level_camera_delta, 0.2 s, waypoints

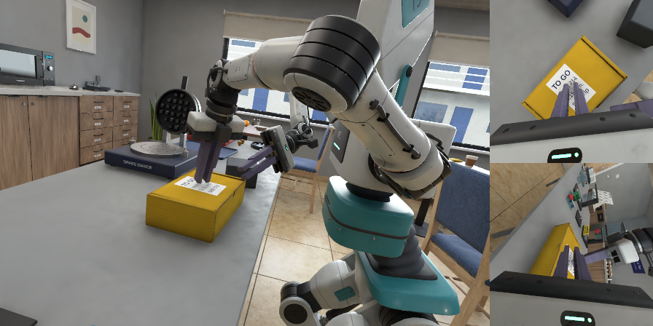R 29 195 658, -63 35 -69, -50 -87 1, 12. L -76 222 651, -15 96 21, 81 0 59, 12. Base. Camera 319, 4 25 97, 99 -14 0

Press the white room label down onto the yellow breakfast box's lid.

R531486486508482493500 L527505493500500500500 B500500500
